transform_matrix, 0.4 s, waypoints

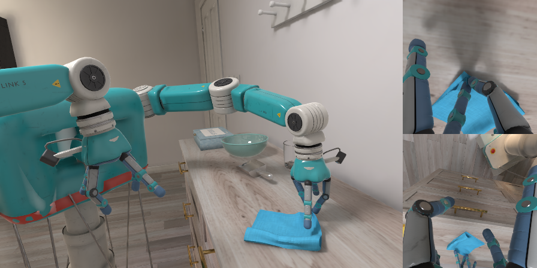R 384 -108 1018, 8 12 -99, -21 97 10, 64, tips 0 -39 123, 95 0 110, 0 39 123, -90 0 114. L 634 230 895, 5 2 -100, 99 13 5, 0, tips 0 6 125, 83 0 119, 0 -6 128, -80 0 120. Camera 788 -381 1215, -59 78 -20, 80 59 -9
right matrix: -0.975 -0.205 0.085 0.384 -0.194 0.973 0.124 -0.108 -0.108 0.105 -0.989 1.018; gripper: 0.064; thumb: 0.000 -0.039 0.123; index: 0.095 0.000 0.110; middle: 0.000 0.039 0.123; ring: -0.090 0.000 0.114
left matrix: -0.130 0.990 0.049 0.634 0.991 0.129 0.021 0.230 0.014 0.051 -0.999 0.895; gripper: 0.000; thumb: 0.000 0.006 0.125; index: 0.083 0.000 0.119; middle: 0.000 -0.006 0.128; ring: -0.080 0.000 0.120

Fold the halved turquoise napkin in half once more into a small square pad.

right matrix: -0.975 -0.206 0.085 0.384 -0.194 0.973 0.124 -0.108 -0.108 0.105 -0.989 1.018; gripper: 0.065; index: 0.097 0.000 0.108; middle: 0.000 0.040 0.123; ring: -0.094 0.000 0.110
left matrix: -0.129 0.990 0.050 0.634 0.992 0.128 0.021 0.230 0.014 0.052 -0.999 0.889; gripper: 0.015; thumb: 0.000 0.017 0.123; index: 0.096 0.000 0.109; middle: 0.000 -0.017 0.123; ring: -0.097 0.000 0.108
